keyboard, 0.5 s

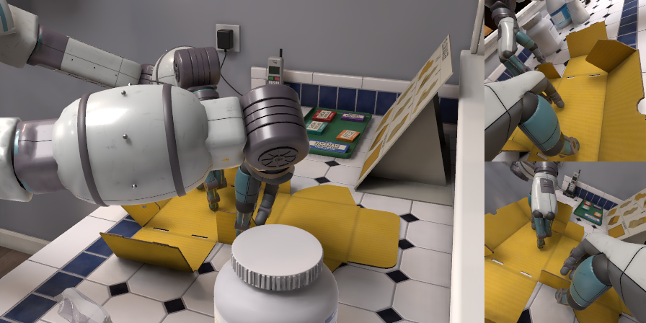R 8 419 698, -21 98 7, 32 0 95, 29, tips 22 33 153, 30 83 154, 6 83 154. L -73 451 867, 0 100 0, -34 0 94, 46, tips 22 -13 153, 20 -105 154, 9 -54 91. Base. Camera 474, 0 41 91, 100 0 0

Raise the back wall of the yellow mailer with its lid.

R> x16 thumb 0 6 0 index 0 -8 0 middle 0 -7 0
